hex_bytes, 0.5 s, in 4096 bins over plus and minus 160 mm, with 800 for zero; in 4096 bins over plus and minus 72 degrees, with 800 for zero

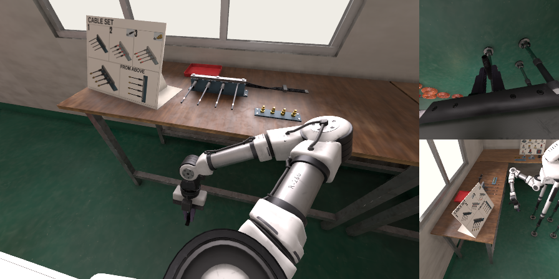R -77 620 199, -9 93 -36, 97 0 -23, 13. Base. Camera 1120, 0 71 70, 100 0 0

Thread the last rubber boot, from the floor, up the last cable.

72C7FF5F5800800800EDA800800800
